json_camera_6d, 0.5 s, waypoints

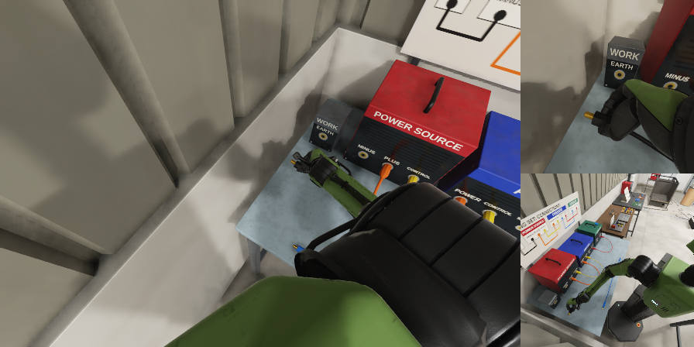R 150 -28 882, -37 29 88, 58 -67 46, 20, tips 16 28 124, 23 62 125, 8 62 125, -10 41 58. Base. Head -33 58. Camera 800, 0 -53 -85
{"arm": {"position": [0.150, -0.028, 0.882], "rotation": [-0.725, -0.684, -0.081, 0.582, -0.672, 0.459], "gripper": 0.020, "thumb": [0.016, 0.028, 0.124], "index": [0.023, 0.062, 0.125], "middle": [0.008, 0.062, 0.125], "ring": [-0.010, 0.041, 0.058]}, "base": [0.000, 0.000, 0.000], "head": [-0.577, 1.013]}

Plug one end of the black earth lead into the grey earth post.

{"arm": {"position": [0.153, -0.031, 0.882], "rotation": [-0.640, -0.767, -0.033, 0.675, -0.582, 0.453], "gripper": 0.005, "thumb": [0.020, 0.065, 0.107], "index": [0.020, 0.043, 0.117], "middle": [0.006, 0.044, 0.116], "ring": [-0.010, 0.042, 0.057]}, "base": [0.000, 0.000, 0.001], "head": [-0.576, 1.013]}
